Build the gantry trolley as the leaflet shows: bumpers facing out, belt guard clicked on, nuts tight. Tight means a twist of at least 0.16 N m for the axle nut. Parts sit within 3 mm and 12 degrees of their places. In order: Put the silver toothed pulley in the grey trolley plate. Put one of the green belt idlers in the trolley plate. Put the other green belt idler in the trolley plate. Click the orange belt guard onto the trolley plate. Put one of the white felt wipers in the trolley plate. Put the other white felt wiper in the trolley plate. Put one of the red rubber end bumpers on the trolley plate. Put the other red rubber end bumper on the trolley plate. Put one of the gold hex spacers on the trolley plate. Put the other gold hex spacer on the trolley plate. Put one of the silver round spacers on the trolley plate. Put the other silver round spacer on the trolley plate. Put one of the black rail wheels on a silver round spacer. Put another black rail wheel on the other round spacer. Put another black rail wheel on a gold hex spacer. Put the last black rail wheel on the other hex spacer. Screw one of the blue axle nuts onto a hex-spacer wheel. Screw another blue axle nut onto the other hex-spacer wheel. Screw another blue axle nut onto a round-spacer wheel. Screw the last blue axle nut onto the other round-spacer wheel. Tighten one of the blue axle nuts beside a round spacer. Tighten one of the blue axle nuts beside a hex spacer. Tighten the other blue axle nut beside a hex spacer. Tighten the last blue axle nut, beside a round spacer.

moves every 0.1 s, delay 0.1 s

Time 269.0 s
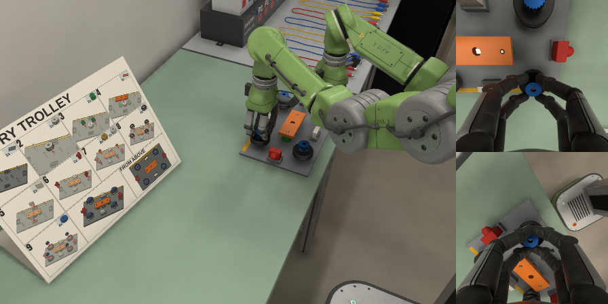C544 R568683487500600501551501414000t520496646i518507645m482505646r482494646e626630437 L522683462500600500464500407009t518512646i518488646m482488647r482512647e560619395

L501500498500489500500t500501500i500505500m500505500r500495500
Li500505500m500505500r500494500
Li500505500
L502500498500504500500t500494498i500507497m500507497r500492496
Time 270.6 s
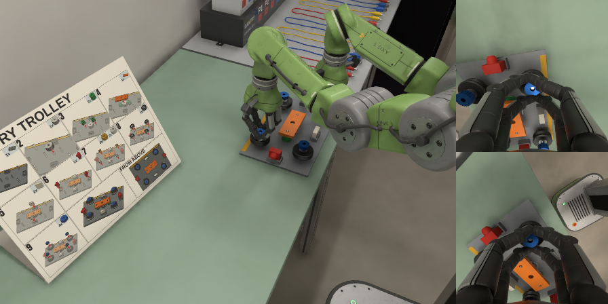C544 R568683487500600501551501414000t520496646i518507645m482505646r482494646e626630437 L523683462500600499427501569000t521497641i518491647m482502643r482509647e560617394

L500501499500521500500
R500499499500500500500 L500500499500492500500r500477488
hold
hold
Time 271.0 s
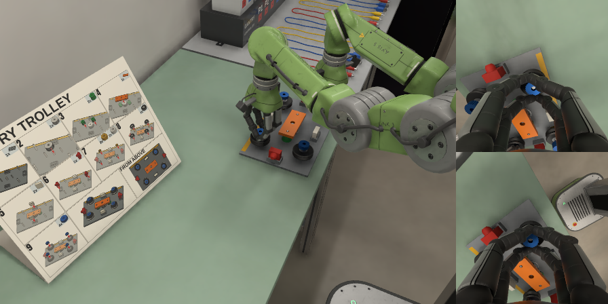C544 R568683487500600501551501414000t520496646i518507645m482505646r482494646e626630437 L523683461500600499428501570000t521499641i518491647m482500644r482509648e560617394

hold
hold
R500499499500523500500
R500500499500547500500
R500500500500557500500
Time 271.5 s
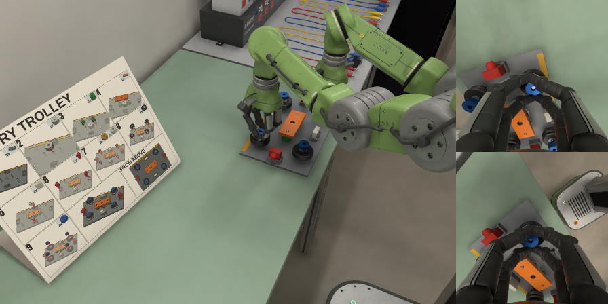C544 R568683487500600501530501405000t520496646i518507645m482505646r482494646e626632437 L523683461500600499428501570000t521499641i518491647m482500644r482509648e560617394

R500501500501558500500
R500501499501557500500
R500500499500557501500
R500501499500558501500
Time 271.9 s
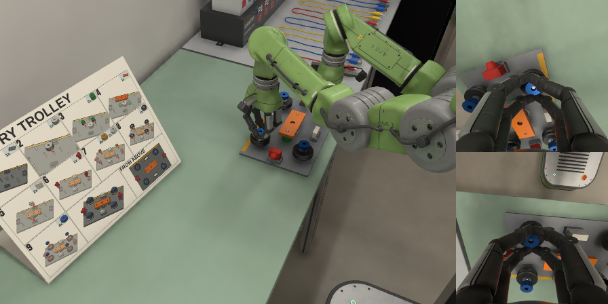C544 R567683488501600502448502415000t520496646i518507645m482505646r482495646e625634438 L523683461500600499428501570000t521499641i518491647m482500644r482509648e560617394

R500500499500558500500
R501500499500557500500
R501500499500557501500
R501500499500557501500
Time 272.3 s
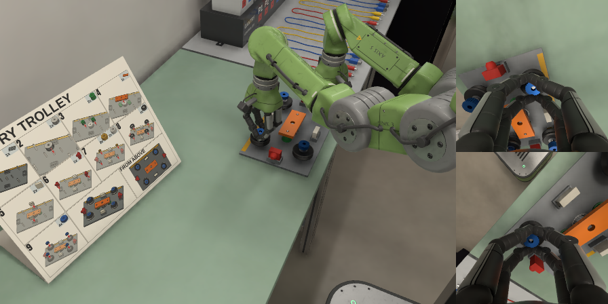C544 R568683489501600501401501485000t520497646i518507645m482505646r482495646e625637438 L523683461500600499428501570000t521499641i518491647m482500644r482509648e560617394

R501500499500557500500
R500500499500557500500
R500500499500557501500
R500500499500557501500
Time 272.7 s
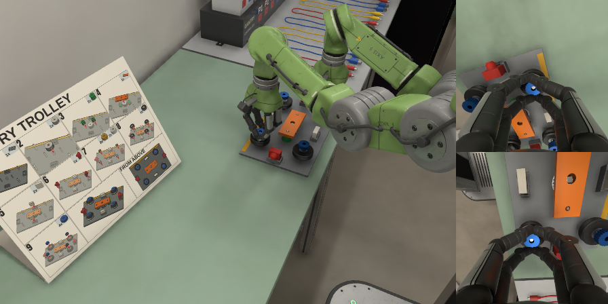C544 R569683489501600500424500564000t520497646i518507645m482503645r482497645e625639439 L523683461500600499428501570000t521499641i518491647m482500644r482509648e560617394

R500500499500554500500
R500500499500534500500
R500500498500512500500i500486493
hold
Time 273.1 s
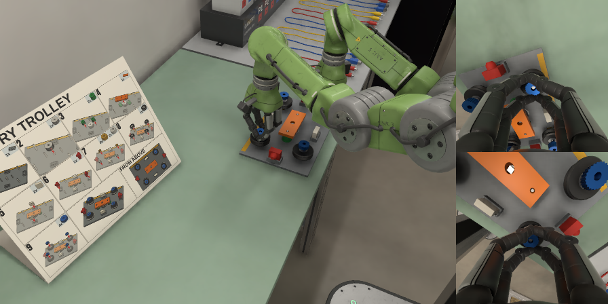C544 R569683489501600500474500597000t520499645i518507645m482506647r482498644e624639439 L523683461500600499428501570000t521499641i518491647m482500644r482509648e560617394

Rm500479489
hold
hold
R499499496m500479489
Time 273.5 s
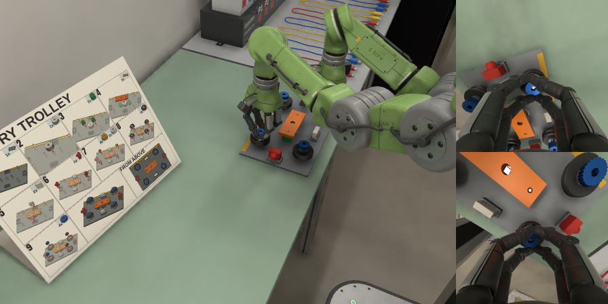C544 R569683489501600500476500597000t520499645i518509645m482507647r482498645e624639439 L523683461500600499428501570000t521499641i518491647m482500644r482509648e560617394

Rt499504497i500489494m500486492r500508495
R499499496500498500500t499493500i500500499m500499497r500495500
R499499496500495500500t499485502i500507501m500509499r500486502
R499499497500477500500t499486502i500508501m500509500r500485502
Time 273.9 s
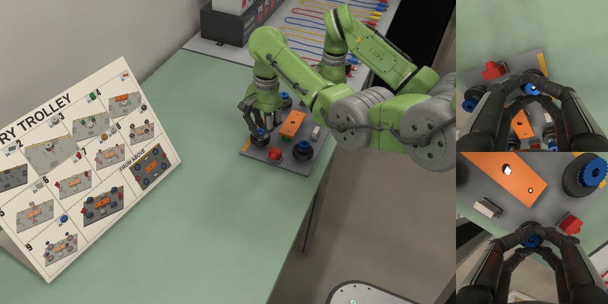C544 R569683488501600500475500597000t520495645i518510645m482509646r482495644e624639439 L523683461500600499428501570000t521499641i518491647m482500644r482509648e560617394

R499499498500457500500t499488502i500508502m500509501r500486502
R500500499500447500500t499496501i500504501r500493501
R500499499500445500500t500499500m500502500r500498500 Lt498496499
R500499499500445499500r500501500
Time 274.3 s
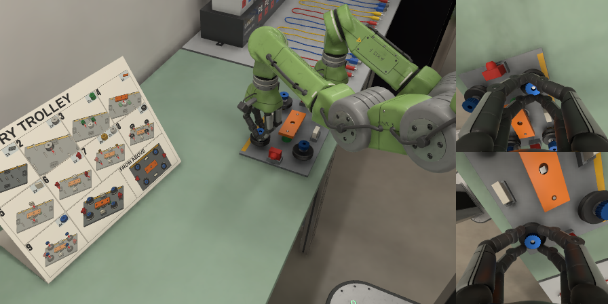C544 R569683488501600500429500571020t518482647i518517647m482517647r482481647e625639438 L523683461500600499428501570000t521499641i518491647m482500644r482509648e560617394

R500500499500445499500
R499500499500445500500
R499500499500445500500r500501500
R500499499500445499500
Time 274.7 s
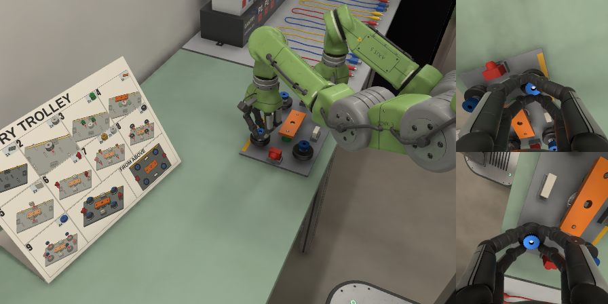C544 R568683488501600501400501496019t519482647i518517647m482518647r482482647e625637438 L523683461500600499428501570000t521499641i518491648m482500644r482509648e560617394

R501499498500445499500e501491499 Le499501500
R500499499500445499500
R500500499500445499500
R501500499500445500500
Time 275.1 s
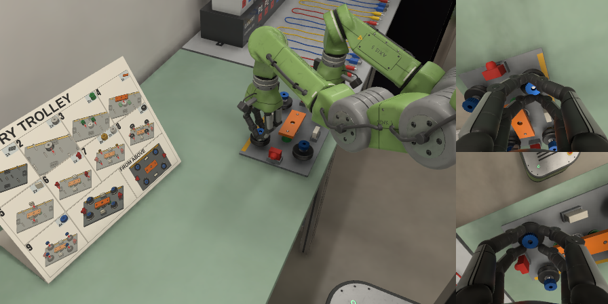C544 R567683488501600501444502417019t519482647i518518647m482518647r482482647e625633438 L523683461500600499428501570000t521499642i518491648m482500644r482509648e560617394

R501499499500445500500
R501500499500446499500
R500499499500445500500
R501499499500445500500
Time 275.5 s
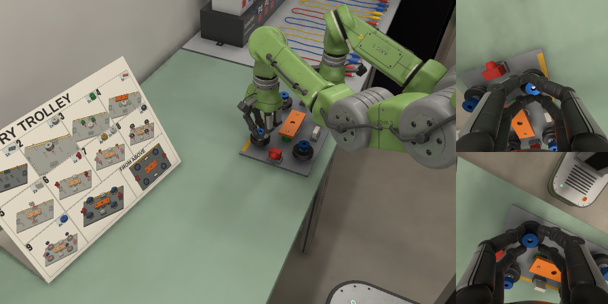C544 R568683487500600501522501402019t519482647i518518647m482518647r482482647e626631437 L523683461500600499428501570000t521499642i518491648m482500644r482509648e560617394

R501499500500445499500t500503500i500497500m500497500r500503500
R501500500500445499500t500505500i500494500m500495500r500505500
R500500499500445500500t500505500
R501500499500445500500t500505500i500494500m500495500r500505500
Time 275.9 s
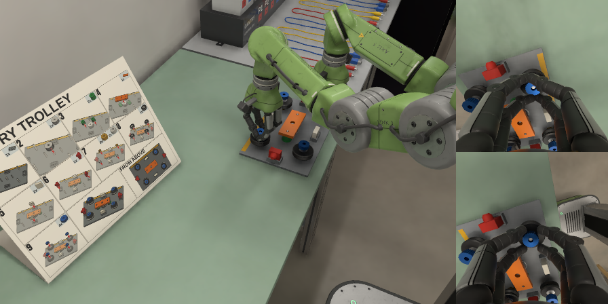C544 R568683487500600501587500451012t519486647i518514647m482515647r482485647e626629437 L523683461500600499428501570000t521499642i518491648m482500644r482509648e560617394

R501499500500449500500t499500500i500494500m500495500r500505500
R500500499500468500500i500499500m500495500r500505500
R500500499500489500500m500495500r500505500
Rm500495500r500505500
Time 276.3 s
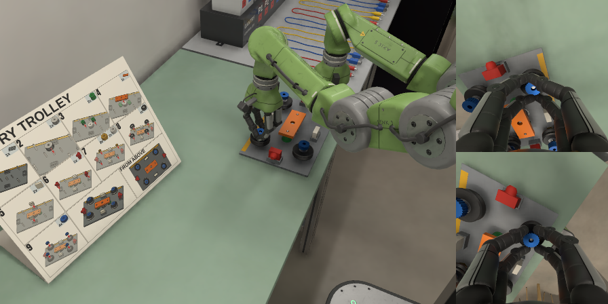C544 R569683487500600501600500508008t518486647i518511647m482510647r482491647e626627437 L523683461500600499428501570000t521499642i518491648m482500644r482509648e560617394

Rt500502499i500497499m500499499r500501499
Rt500507497i500490496m500493496r500507496
R500499499t500512495i500483492m500486492r500514492
R500499499500512500500t500512495i500482492m500485493r500516492
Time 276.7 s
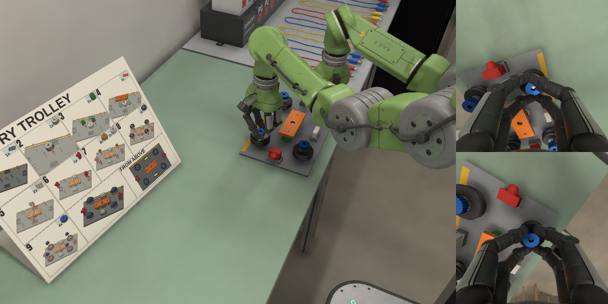C544 R569683487500600501600500507005t518488646i518509646m482506645r482494646e626627437 L523683461500600499428501570000t521499641i518491648m482500644r482509648e560617394

R500500498500534500500t500511495i500482491m500484492r500517491
R499500497500549500500m500484492
R499499497500554501500t499509496i500485492m500483491r500517491
R498499497500555501500t499507497m500482491
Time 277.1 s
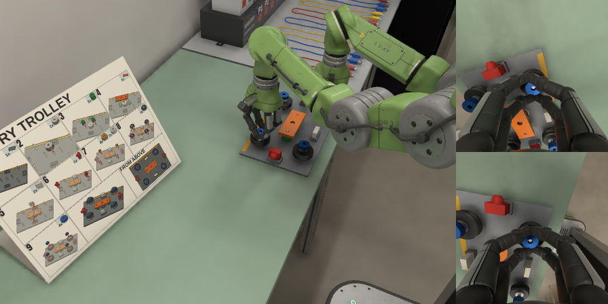C544 R569684487500600501590500457000t519494644i518500643m482506645r482495645e626630437 L523683461500600499428501570000t521499642i518491648m482500644r482509648e560617394

R498499497500556500500
R498498497500556500500t499511495r500513493
R498499497500555500500i500491495
R500499499500500500500 L500499499500500500500
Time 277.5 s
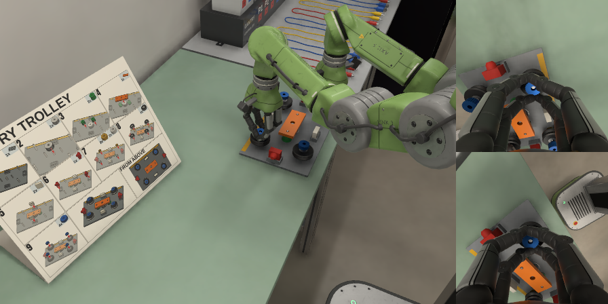C544 R568684487500600501530501405000t519489646i518497642m482508646r482500643e626632437 L523683461500600499428501570000t521499642i518491648m482500644r482509648e560617394

Rt500514494
hold
hold
hold
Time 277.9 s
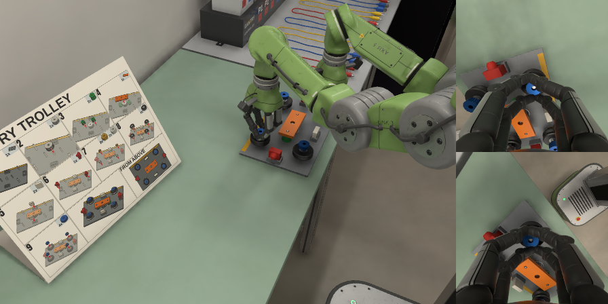C544 R568683487500600501540501408000t519490646i518500642m482507646r482499643e626631437 L523683461500600498429501570000t520499642i518491648m482500644r482509648e560617394

R500500499
L499500499
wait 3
R500499499
hold
hold
Rm500481490
R500500499i500490495m500482490r500512494 Lt499497499i500522488m500513493r500477488
R500501499t500506497i500498499m500490494r500504498 Lt499504501i500513492m500504497r500486492
R500502499500499500500t500497500i500511503m500504499r500490502 L499500499500498500500t499513504i500499497m500490502r500500497
Rt500493500i500518504m500511500r500483503 Lt499519505i500489500m500483503r500508499
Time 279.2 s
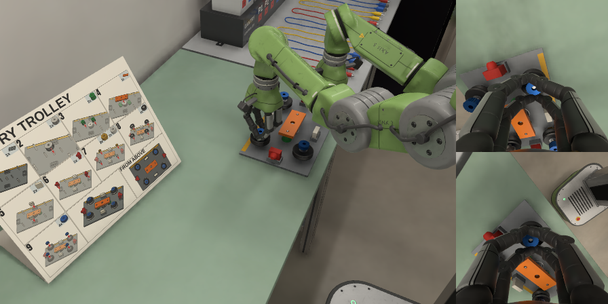C544 R568683487500600501540501408000t519489646i518500642m482507646r482499643e626631437 L523683461500600498428501570000t520499641i518493647m482499643r482509648e560617394

R500502499i500520505r500481505 L499499500t499520506m500484503r500509499
Ri500522506m500509502r500478506 Lt499522507r500509500
Rm500504501r500482504 Lt498520506r500506500
Ri500504501r500493501 Lt499504501r500502501
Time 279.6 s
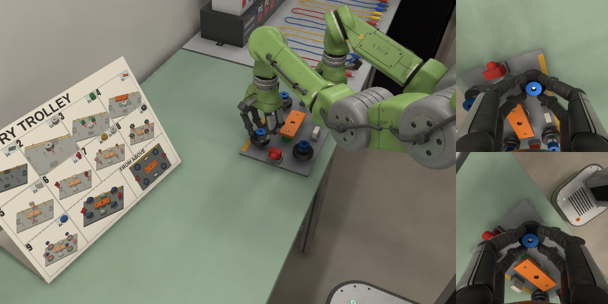C544 R568683487500600501541501409020t519483646i518519647m482517647r482482647e626632437 L523683461500600498428501569021t519520647i518483647m482483646r482518646e560617395

Ri500501500m500501500 Lt500497499r500499500
Ri500499500r500501500 Lt500494499
R501497498i500498499m500498499r500504499 L501496498t500496499
R501488498t500504499i500492498m500493498r500509497 L501488498
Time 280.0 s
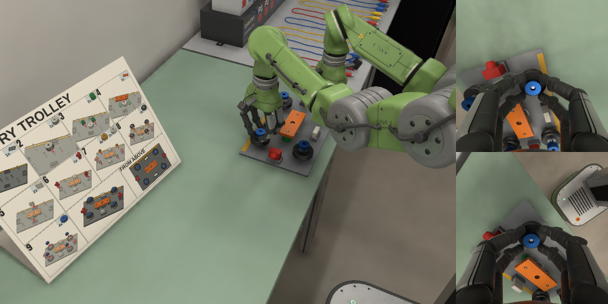C544 R568683487500600501541501409021t519483646i518520647m482518646r482477647e626631437 L523683461500600498427501569021t518519647i518482647m482482646r482519647e560617394

R498481499500498500500t500505498i500490497m500490497r500512496 L503482498501498500500
R492483501500493500500t500498501i500500501m500502501r500502500 L509483495500493500500
R487489504500484500500t500496502 L514488491500484500500
R483494507500471500500i500505502 L517494490500471500500
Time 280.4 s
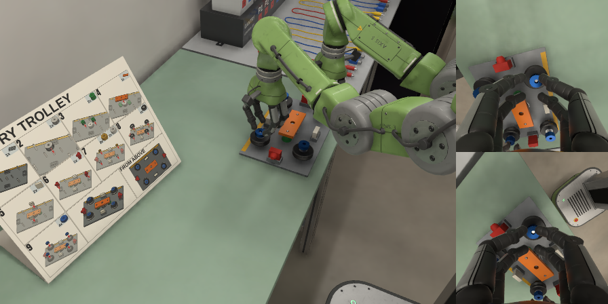C544 R565677488500600501551501414017t519483646i518516646m482515646r482484646e623629440 L526676460500600499420500560020t518518647i518482647m482482646r482518646e562619392

R482497508500461500500 L519498490500462500500
R482499508500456500500 L519500490500457499500
R481499508500454501500 L519501490500454499500
R481499508500454501500 L520501490500454500500
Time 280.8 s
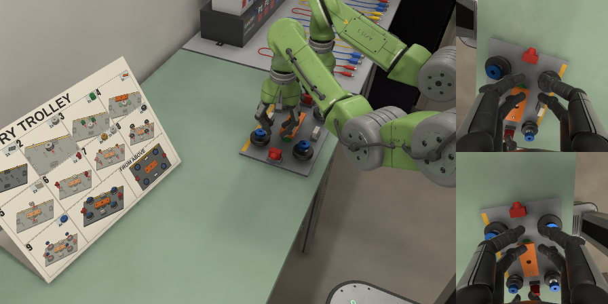C544 R557676492500600500592500461020t519482647i518518647m482517647r482483646e616625445 L534676456500600500400500501020t518518647i518482647m482482646r482518646e567624387

R482498508501453501500 L520500489499454500500
R482499508501453501500 L520500489500454499500
R482499507500454500500 L519500489500454500500
R481499508500455500500 L519500489500455500500
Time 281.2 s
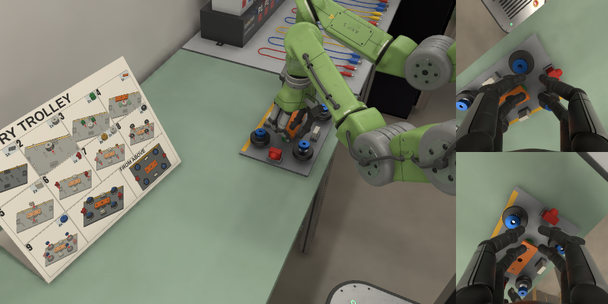C544 R549676496500600499595500530020t519482647i518518647m482518647r482483646e609622450 L542676452500600500422500437020t518518647i518482647m482482646r482518646e572629382

R482500508500459501500 L518501490500460499500
R484502506500469501500 L515504490500470499500
R487503504501481501500 L512505492500482500500
R493502502501492501500 L507503495500492500500
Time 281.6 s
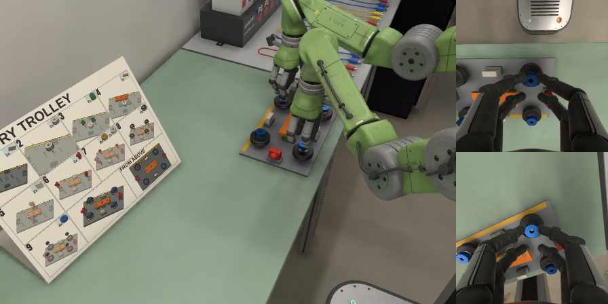C544 R542678500500600499571501570020t519482647i518518647m482518647r482483646e603619454 L549677448500600501458501409020t518518647i518482647m482482646r482518646e575632377

hold
R501499499500500500500
L501499499
hold
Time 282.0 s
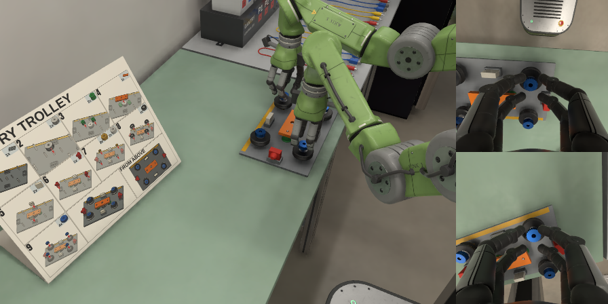C544 R542678500500600499570501571020t519482647i518518647m482518647r482483646e603619454 L549677448500600501460501408020t518518647i518482647m482482646r482518646e576632377

R501501499500497500500 L500501499500496500500
R502506500500486500500 L500506500500486500500
R502510501500477500500t499505499i500496500m500496500r500503500 L500510502500477500500t500496500i500505499m500503500r500497500
R502510501501473501500t499506499i500495500m500495500r500504500 L500510501500473500500t500495500i500506499m500505500r500495500
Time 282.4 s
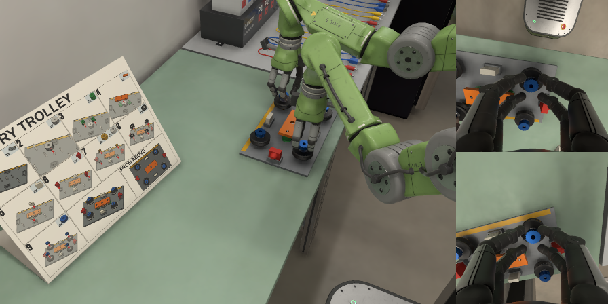C544 R542680501500600499555501583019t519483647i518517647m482517647r482483646e603619454 L549680449500600500478500402019t518517647i518483647m482482646r482518646e576633377

R501507500501475501500t500506500i500495500m500495500r500504500 L500507500500475500500t500495500i500506500
R501503498500486500500t500505500i500494500m500495500r500505500 L501503499500486500500t500495500i500505500m500505500r500495500
Rt500504500i500494500m500495500r500504500 Lt500495500i500504500m500505500r500495500
Rt500505500i500494500m500495500r500505500 Lt500495500i500505500m500505500r500495500
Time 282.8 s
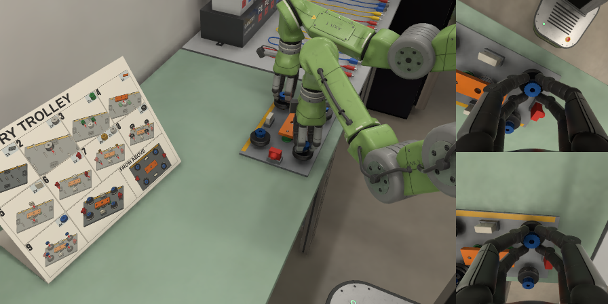C544 R542682501500600499535501594006t518489647i518511647m482511647r482488646e603619454 L549682449500600500501500400005t518510647i518489647m482488647r482513647e576633378

R501499499500507500500t500499500i500494499m500494500r500505500 L500499498501507500500t500495500i500505500m500505500r500501500
R501499499500528500500t500499500i500494499m500499500r500505500 L500499498501529500500t500495500i500505500m500500499r500501500
R501499498500548500500r500505500 L500499499500548500500t500497499i500504498m500505498r500494498
R501499498500556500500t500506498i500494497m500494497r500504498 L500500498500556500500t500494496i500510494m500511495r500486495
